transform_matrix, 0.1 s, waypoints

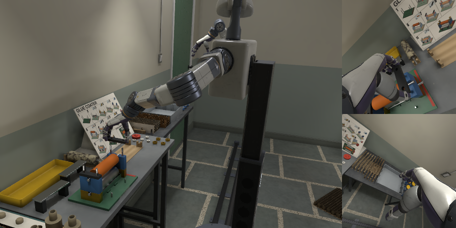R 340 -422 515, 0 0 -100, 100 0 0, 96, tips 15 -12 123, 21 106 124, 4 106 125, -13 107 122, -28 104 102. L 447 410 195, 2 0 -100, -100 -9 -2, 81, tips 15 -2 125, 21 -97 125, 4 -98 125, -13 -92 122, -28 -93 107. Base. Camera -241 1412 701, 37 -88 -30, -91 -40 4
right matrix: 0.000 1.000 0.000 0.340 1.000 0.000 0.000 -0.422 0.000 0.000 -1.000 0.515; gripper: 0.096; thumb: 0.015 -0.012 0.123; index: 0.021 0.106 0.124; middle: 0.004 0.106 0.125; ring: -0.013 0.107 0.122; little: -0.028 0.104 0.102
left matrix: 0.087 -0.996 0.016 0.447 -0.996 -0.087 0.001 0.410 0.001 -0.016 -1.000 0.195; gripper: 0.081; thumb: 0.015 -0.002 0.125; index: 0.021 -0.097 0.125; middle: 0.004 -0.098 0.125; ring: -0.013 -0.092 0.122; little: -0.028 -0.093 0.107
base: 0.000 0.000 0.000

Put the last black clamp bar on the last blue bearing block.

left matrix: 0.093 -0.996 0.016 0.446 -0.996 -0.093 0.000 0.419 0.002 -0.016 -1.000 0.182; gripper: 0.067; thumb: 0.017 -0.037 0.122; index: 0.020 -0.076 0.126; middle: 0.004 -0.085 0.125; little: -0.028 -0.094 0.107
base: 0.000 0.001 0.000
